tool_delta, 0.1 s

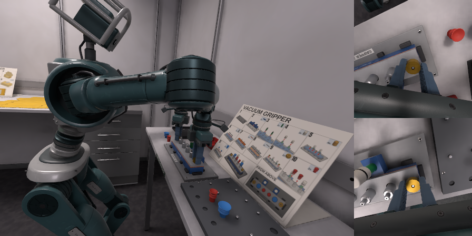R 105 294 580, -1 100 0, 25 0 -97, 25. L 36 294 799, 0 100 1, 29 -1 96, 27. Base. Camera 345, 2 24 97, 99 -10 0

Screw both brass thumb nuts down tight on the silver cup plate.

R500500500500500500492 L500500500500500529490 B500500500
